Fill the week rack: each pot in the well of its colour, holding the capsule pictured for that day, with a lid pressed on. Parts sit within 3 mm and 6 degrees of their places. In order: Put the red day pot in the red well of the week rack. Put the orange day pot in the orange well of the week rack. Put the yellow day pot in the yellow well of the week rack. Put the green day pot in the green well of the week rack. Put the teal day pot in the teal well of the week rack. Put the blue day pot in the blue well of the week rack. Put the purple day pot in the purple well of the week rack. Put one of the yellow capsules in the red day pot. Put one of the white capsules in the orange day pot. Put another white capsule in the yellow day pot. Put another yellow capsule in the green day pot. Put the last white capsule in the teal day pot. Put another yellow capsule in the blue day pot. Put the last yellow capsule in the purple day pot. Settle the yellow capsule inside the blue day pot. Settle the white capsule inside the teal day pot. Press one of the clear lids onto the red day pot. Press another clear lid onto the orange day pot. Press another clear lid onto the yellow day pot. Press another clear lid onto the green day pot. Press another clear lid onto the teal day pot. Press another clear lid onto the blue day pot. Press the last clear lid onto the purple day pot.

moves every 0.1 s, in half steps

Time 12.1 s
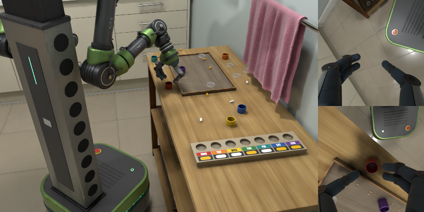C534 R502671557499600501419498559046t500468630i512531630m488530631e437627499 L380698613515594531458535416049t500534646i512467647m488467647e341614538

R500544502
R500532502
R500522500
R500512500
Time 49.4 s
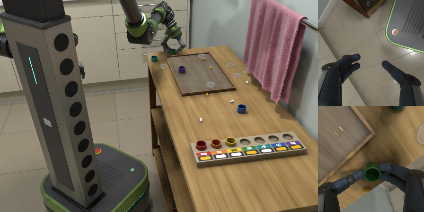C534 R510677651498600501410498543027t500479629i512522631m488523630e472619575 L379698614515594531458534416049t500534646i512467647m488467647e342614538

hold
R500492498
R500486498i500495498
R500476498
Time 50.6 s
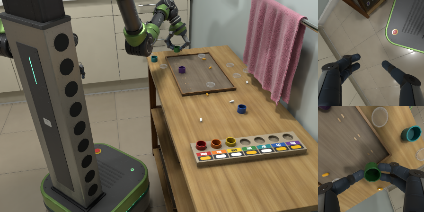C534 R515665634498600501408498540026t500479629i512522631m488523630e471626561 L379698614515594531458534416049t500534646i512467647m488467647e342614538

R541490349500500500500
R541494347
R541494347498504500500
R541494347498506500500
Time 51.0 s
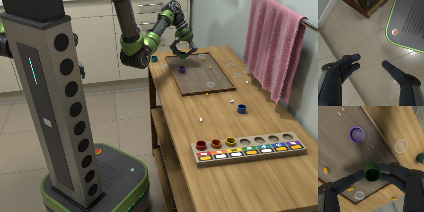C534 R522664608498600502409497540026t500479629i512522631m488523630e467631544 L380698614515594531458534416049t500534646i512467647m488467647e342614538

R541494347498510500500
R539496346498512500500
R539496346498514500500
R541496349498516498500
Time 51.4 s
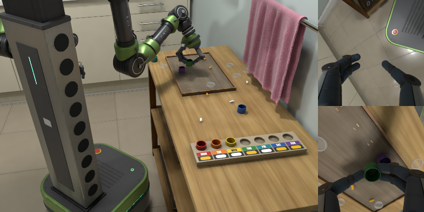C534 R528664585498600502411497546026t500479629i512522631m488523630e462633531 L380698614515594531458534416049t500534646i512467647m488467647e342614538

R541496349498518498500
R543498349498520498500
R543498349498522500500
R543498349498522500500
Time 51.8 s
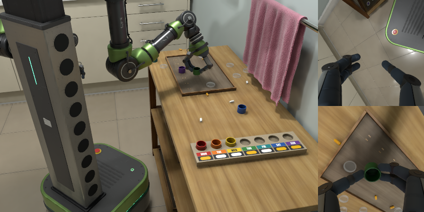C534 R534663565498600502416497554026t500479629i512522631m488523630e455634524 L380698614515594531458534416049t500534646i512467647m488467647e342614538

R543500351498524500500
R543502351498524500500
R543504349498524500500t500504499m500495498
R543502349498524500500
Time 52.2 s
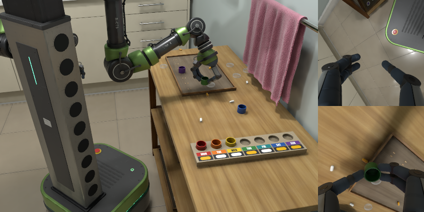C534 R541664539498600502424497565026t500479629i512522631m488522630e452633523 L379698614515594531458535416049t500534646i512467647m488467647e342614538

R543502349498522500500
R543500349498522498500
R543500347498520498500
R544498345498518500500
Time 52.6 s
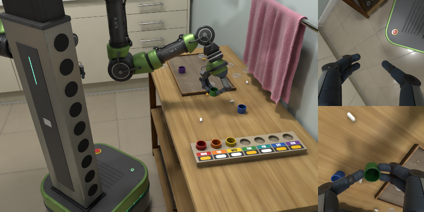C534 R548664516498600503432497573026t500479630i512521630m488522630e454634525 L380698614515594531458535416049t500534646i512467647m488467647e342614538

R544498345498516500500
R543500347498512500500
R543502347498510500500
R545502347496508497500
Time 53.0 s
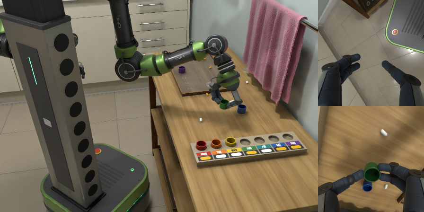C534 R554664496498600503436497577026t500479630i512521630m488522630e463633525 L380698614515594531458535416049t500534646i512467647m488467647e342614538

R545500347
R543502347498504498500
R541504349
R537508360
